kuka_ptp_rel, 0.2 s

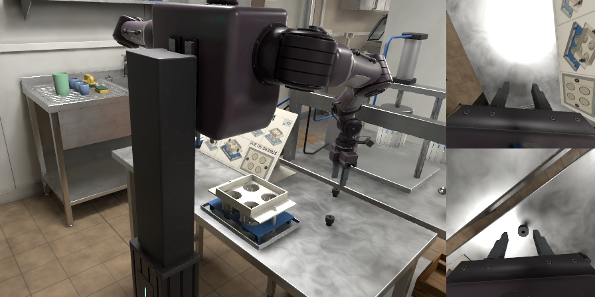R joints 81 0 -125 45 -57 17 -7, 589 -68 929, 1 0 -100, -50 -86 0, 50. L joints 89 91 -116 133 -69 -18 20, 280 333 1019, 0 0 -100, 95 -31 0, 45. Torso joints 909. Base. Camera -473 -620 1501, 61 69 -39, 76 -65 4

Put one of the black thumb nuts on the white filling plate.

R: PTP_REL {A1 -0.87, A2 -1.60, A3 -1.00, A4 -3.46, A5 -0.04, A6 1.88, A7 -1.02}
L: PTP_REL {A1 0.03, A2 -1.33, A3 0.05, A4 -1.23, A5 0.03, A6 0.68, A7 0.22}
SET_base({forward -1.8, left -0.1, turn_left 0.02})
